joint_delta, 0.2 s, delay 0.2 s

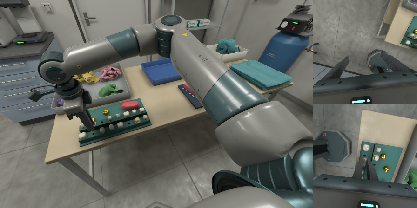R joints 103 9 -99 100 -79 81 5, 532 59 92, 0 1 -100, 99 -10 0, 15. L joints 116 71 -84 116 113 -113 70, 441 423 264, -1 0 -100, 33 -94 0, 128. Torso joints 628. Base. Head -28 44. Camera 128 -35 517, 64 -34 -69, -46 -89 0

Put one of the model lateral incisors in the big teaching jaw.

R531600523571529537432485 L500500500501500500501500 B500500500 E500500
